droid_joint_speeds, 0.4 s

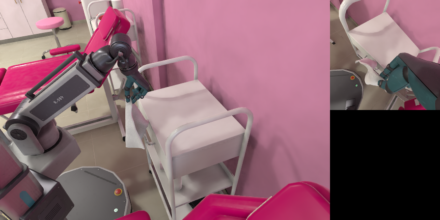R joints 62 122 8 6 -113 -21, 265 -353 942, -34 30 -89, 71 -54 -45, 2, tips 16 32 123, 22 48 119, 8 50 124, -8 28 65, -17 31 56. Torso joints 412. Camera -300 -795 1453, 68 36 -63, 42 -90 -7

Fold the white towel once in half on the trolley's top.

[-0.11, -0.54, 0.013, -0.23, 0.13, 0.21, 1.00, 0.000, 0.000, 0.000, 0.000, 0.000, 0.000, 0.000, 0.000, 0.000, 0.000, 0.000, 0.000, 0.000, 0.000, 0.000, 0.000]
